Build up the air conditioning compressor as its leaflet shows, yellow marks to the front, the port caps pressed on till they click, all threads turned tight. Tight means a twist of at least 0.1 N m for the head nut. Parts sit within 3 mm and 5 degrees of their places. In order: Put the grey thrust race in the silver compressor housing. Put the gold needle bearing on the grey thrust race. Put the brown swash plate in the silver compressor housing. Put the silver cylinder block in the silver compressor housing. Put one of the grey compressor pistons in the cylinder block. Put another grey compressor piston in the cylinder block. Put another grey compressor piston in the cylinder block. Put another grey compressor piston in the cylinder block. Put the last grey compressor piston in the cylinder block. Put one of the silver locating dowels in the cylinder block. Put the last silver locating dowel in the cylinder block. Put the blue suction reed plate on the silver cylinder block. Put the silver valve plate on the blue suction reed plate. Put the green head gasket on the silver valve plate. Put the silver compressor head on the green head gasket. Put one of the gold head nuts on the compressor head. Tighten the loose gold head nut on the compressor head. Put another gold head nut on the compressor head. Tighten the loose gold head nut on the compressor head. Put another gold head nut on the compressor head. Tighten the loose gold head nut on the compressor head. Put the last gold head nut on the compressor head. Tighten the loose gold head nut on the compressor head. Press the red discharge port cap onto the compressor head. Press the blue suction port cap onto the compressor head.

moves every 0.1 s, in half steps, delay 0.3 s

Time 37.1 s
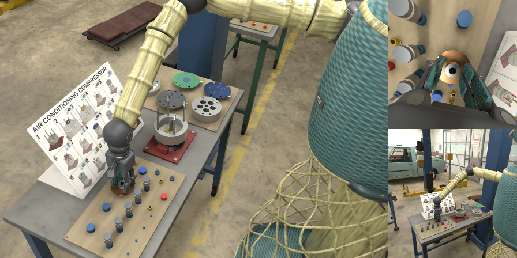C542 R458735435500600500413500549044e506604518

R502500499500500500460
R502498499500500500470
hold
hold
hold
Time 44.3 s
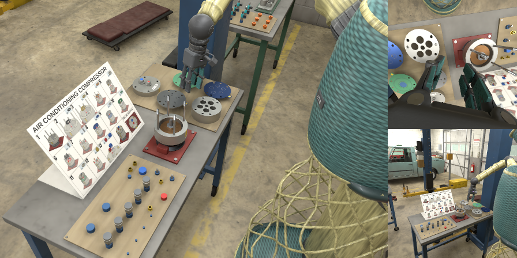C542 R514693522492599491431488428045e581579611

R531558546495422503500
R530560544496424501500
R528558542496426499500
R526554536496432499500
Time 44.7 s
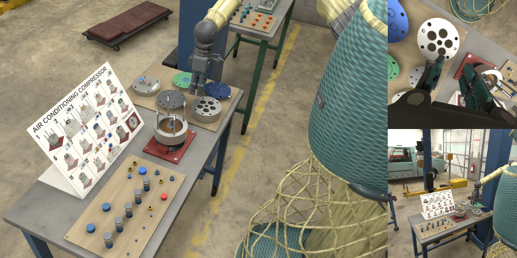C542 R522706533497599483483483403045e595590619

R523546531498442499500
R515530519499464498500
R504512507500484500500
R502504499500492500500e505516503
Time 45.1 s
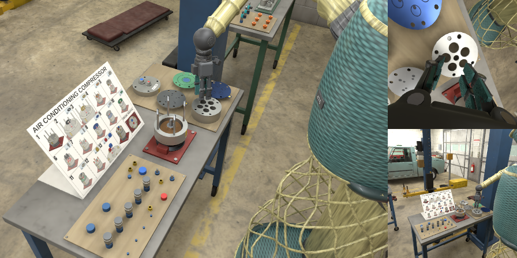C542 R528718542508598480535478409045e598596621

R503506495500494500500e517538510
R504506499500494500500e531554515
R503504505e530546511
Re518524506
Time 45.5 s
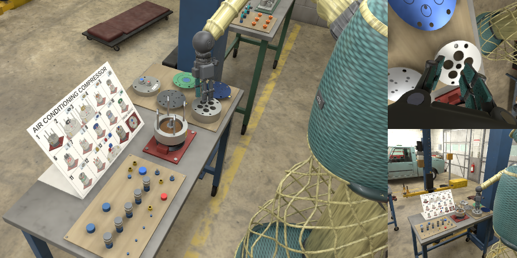C542 R529721543511597480548478415045e598598621

R500498500
hold
hold
hold
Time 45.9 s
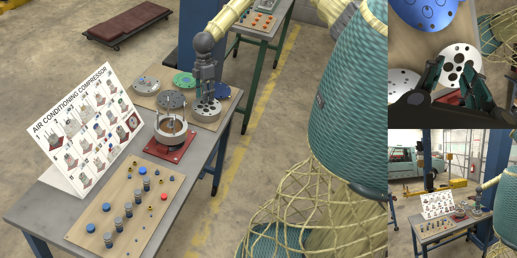C542 R530722544511597481549478416045e603607623

R500500500500498500540
R499500498502498499540
R499498498502500499540
R501498498500500500532
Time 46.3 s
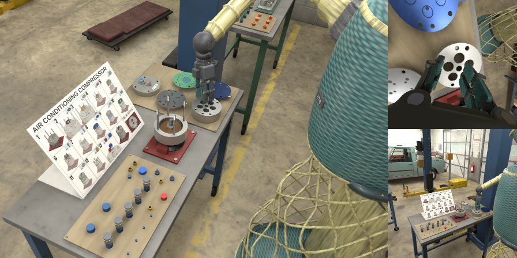C542 R530722544512597481550478416045e603606623

hold
hold
R499500498
R499510496
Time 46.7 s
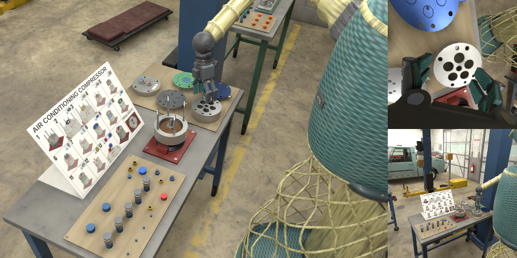C542 R530722544512598481550478416091e602606623

R497522497e473482493
R498520499501500502500e473478491
Re489484497
hold
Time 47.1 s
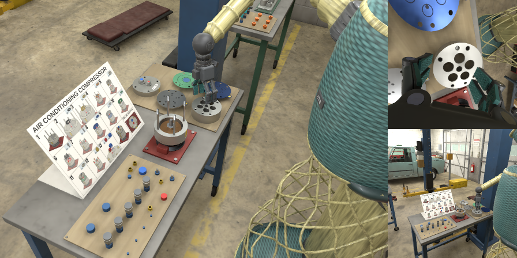C542 R530725544512597481550478416091e599605622

hold
hold
hold
hold
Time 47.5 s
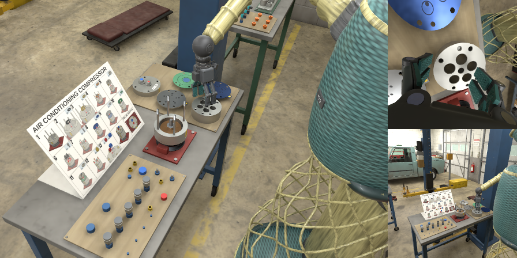C542 R530726544511598481550478416091e598603621

hold
R502492493502504501500
R503484487507512504500
R504480478516524506500
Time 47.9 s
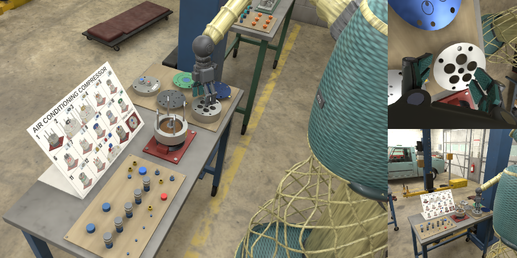C542 R529726544511598481550478416091e598603621

R507482473525536510500
R506486467532544510500e460492488
R507490463531548508500e433496474
R507496465530546504500e412488464
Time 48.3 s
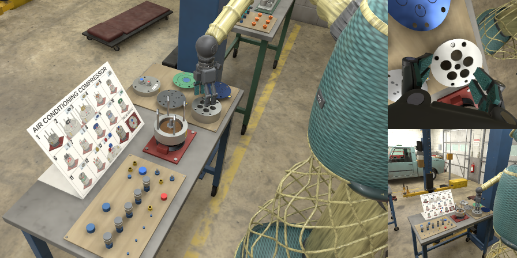C542 R530722540503600492535491407091e596601620

R508502469530540502500e401488456
R506504476523530500500e419492462
R504504484515520500500
R502502493506510500500
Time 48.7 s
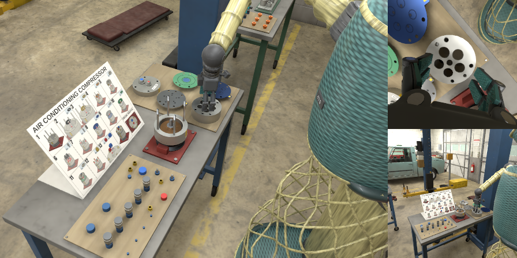C542 R532721533500599516502516401091e579599614

R503500497502504499500
hold
hold
hold
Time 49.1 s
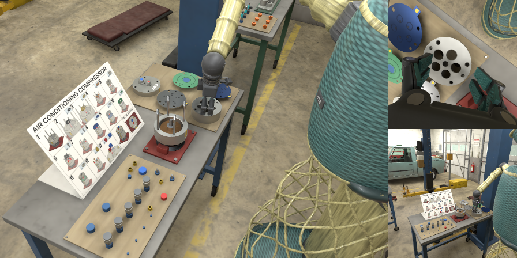C542 R532722531501597522492523403091e572599610

hold
R498512501
R498528501
R498538501
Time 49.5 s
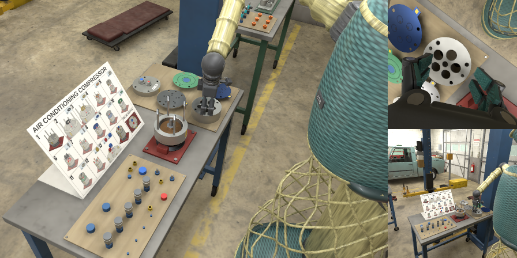C542 R532722531502597523492523403091e571599610

R498542501
R502536499
R502526499
R500512500
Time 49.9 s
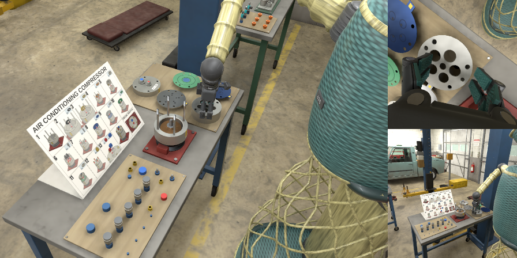C542 R532730532502597523492523403091e567602607

hold
hold
R502504499498500499460
R502504499498500499460
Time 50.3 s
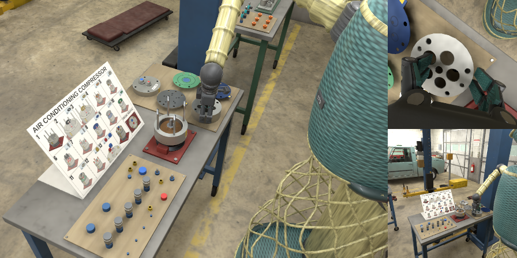C542 R532733531502597523492524403091e565603606

R502504499498500501460
R501506498496498501460
R501506498496500499490
R501506498498500499490
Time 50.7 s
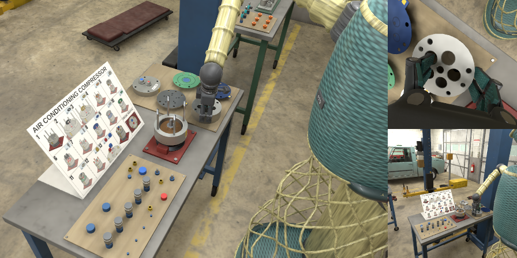C542 R532732532502597524492524403085e565602606

R501508498498500501490
hold
hold
hold
